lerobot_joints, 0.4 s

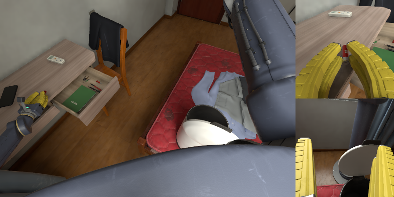R joints 97 19 120 104 -19 123 -95, 183 -490 440, -60 76 -23, 79 62 -1, 110. L joints 18 47 -35 71 -130 -12 8, 710 489 175, 97 -16 -18, -16 -99 0, 10. Camera 88 -18 848, 53 -14 -84, -26 -97 0
{"right_j1.pos": 96.9, "right_j2.pos": 18.9, "right_j3.pos": 120.1, "right_j4.pos": 104.1, "right_j5.pos": -18.6, "right_j6.pos": 122.6, "right_j7.pos": -95.0, "right_grip.pos": 100, "left_j1.pos": 18.2, "left_j2.pos": 46.6, "left_j3.pos": -35.2, "left_j4.pos": 70.9, "left_j5.pos": -129.8, "left_j6.pos": -11.8, "left_j7.pos": 8.1, "left_grip.pos": 9}

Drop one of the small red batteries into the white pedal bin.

{"right_j1.pos": 96.9, "right_j2.pos": 18.9, "right_j3.pos": 120.1, "right_j4.pos": 104.1, "right_j5.pos": -18.6, "right_j6.pos": 122.6, "right_j7.pos": -95.0, "right_grip.pos": 100, "left_j1.pos": 17.6, "left_j2.pos": 47.0, "left_j3.pos": -34.1, "left_j4.pos": 72.3, "left_j5.pos": -129.5, "left_j6.pos": -10.8, "left_j7.pos": 7.2, "left_grip.pos": 6}
